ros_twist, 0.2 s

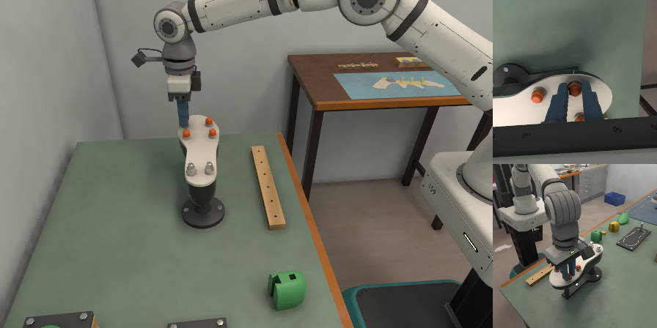R 731 -231 938, 0 1 -100, -3 -100 -1, 17. Camera 666 557 1404, -9 -79 -61, -100 9 2

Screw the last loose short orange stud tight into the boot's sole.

twist: {linear: {x: 0.000, y: 0.000, z: 0.000}, angular: {x: 0.00, y: 0.00, z: 0.00}}
gripper: {position: 0.032}
